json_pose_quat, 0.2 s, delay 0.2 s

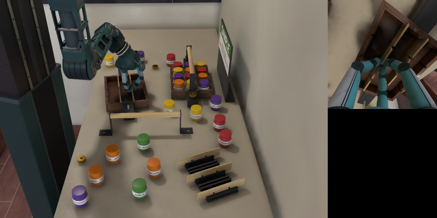R 102 303 877, 3 -4 -100, -88 -47 -1, 3, tips 0 -13 153, 7 4 152, -7 4 152. Base. Camera 608 -783 1632, -26 77 -59, 95 31 -1
{"arm": {"position": [0.102, 0.303, 0.877], "rotation": [0.009, 0.858, -0.513, 0.025], "gripper": 0.003, "thumb": [0.000, -0.013, 0.153], "index": [0.007, 0.004, 0.152], "middle": [-0.007, 0.004, 0.152]}, "base": [0.000, 0.000, 0.000]}

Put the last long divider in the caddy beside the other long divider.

{"arm": {"position": [0.103, 0.303, 0.890], "rotation": [0.010, 0.858, -0.513, 0.024], "gripper": 0.025, "thumb": [0.000, -0.026, 0.152], "index": [0.021, 0.012, 0.151], "middle": [-0.020, 0.012, 0.152]}}
